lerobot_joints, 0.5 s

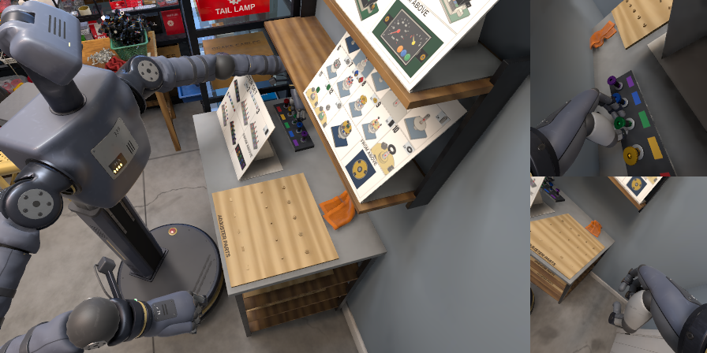R joints 37 77 -19 122 92 -74 -2, 442 -301 351, 0 0 -100, 76 65 0, 11, tips 17 28 107, 17 66 108, 6 43 74, -10 40 66, -21 39 60. L joints 40 60 -37 28 103 -73 -93, 451 649 67, -10 10 -99, -72 68 14, 20, tips 15 -29 124, 23 -62 125, 6 -66 126, -10 -43 57, -22 -42 52. Torso joints 790. Base. Camera 661 -401 1082, -19 55 -81, 95 31 -1
{"right_j1.pos": 36.5, "right_j2.pos": 77.1, "right_j3.pos": -19.2, "right_j4.pos": 122.2, "right_j5.pos": 92.1, "right_j6.pos": -73.7, "right_j7.pos": -1.7, "right_grip.pos": 12, "right_thumb_x.pos": 17.0, "right_thumb_y.pos": 28.3, "right_thumb_z.pos": 106.6, "right_index_x.pos": 17.3, "right_index_y.pos": 65.9, "right_index_z.pos": 108.3, "right_middle_x.pos": 6.4, "right_middle_y.pos": 43.3, "right_middle_z.pos": 73.9, "right_ring_x.pos": -9.6, "right_ring_y.pos": 40.1, "right_ring_z.pos": 65.7, "right_little_x.pos": -20.9, "right_little_y.pos": 39.0, "right_little_z.pos": 59.6, "left_j1.pos": 40.3, "left_j2.pos": 60.2, "left_j3.pos": -37.2, "left_j4.pos": 27.9, "left_j5.pos": 103.4, "left_j6.pos": -73.2, "left_j7.pos": -93.3, "left_grip.pos": 21, "left_thumb_x.pos": 14.6, "left_thumb_y.pos": -28.9, "left_thumb_z.pos": 124.1, "left_index_x.pos": 23.5, "left_index_y.pos": -62.1, "left_index_z.pos": 124.9, "left_middle_x.pos": 6.1, "left_middle_y.pos": -65.7, "left_middle_z.pos": 125.5, "left_ring_x.pos": -10.5, "left_ring_y.pos": -43.1, "left_ring_z.pos": 56.6, "left_little_x.pos": -22.0, "left_little_y.pos": -41.7, "left_little_z.pos": 51.7, "t1.pos": 789.6, "forward.pos": 0.0, "left.pos": 0.0, "turn_left.pos": 0.0}

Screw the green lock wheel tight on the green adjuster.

{"right_j1.pos": 36.7, "right_j2.pos": 76.9, "right_j3.pos": -19.3, "right_j4.pos": 122.0, "right_j5.pos": 92.0, "right_j6.pos": -73.9, "right_j7.pos": -1.8, "right_grip.pos": 12, "right_thumb_x.pos": 17.0, "right_thumb_y.pos": 28.4, "right_thumb_z.pos": 106.6, "right_index_x.pos": 17.1, "right_index_y.pos": 65.8, "right_index_z.pos": 108.2, "right_middle_x.pos": 6.4, "right_middle_y.pos": 43.4, "right_middle_z.pos": 73.1, "right_ring_x.pos": -9.6, "right_ring_y.pos": 40.0, "right_ring_z.pos": 65.7, "right_little_x.pos": -21.3, "right_little_y.pos": 39.1, "right_little_z.pos": 58.9, "left_j1.pos": 22.3, "left_j2.pos": 75.1, "left_j3.pos": -41.6, "left_j4.pos": 58.7, "left_j5.pos": 105.9, "left_j6.pos": -42.1, "left_j7.pos": -37.1, "left_grip.pos": 29, "left_thumb_x.pos": 14.7, "left_thumb_y.pos": -25.6, "left_thumb_z.pos": 124.4, "left_index_x.pos": 23.5, "left_index_y.pos": -65.8, "left_index_z.pos": 124.9, "left_middle_x.pos": 5.8, "left_middle_y.pos": -70.6, "left_middle_z.pos": 125.7, "left_ring_x.pos": -10.5, "left_ring_y.pos": -43.2, "left_ring_z.pos": 55.1, "left_little_x.pos": -22.2, "left_little_y.pos": -43.0, "left_little_z.pos": 51.2, "t1.pos": 789.4, "forward.pos": 0.0, "left.pos": 0.3, "turn_left.pos": 0.0}
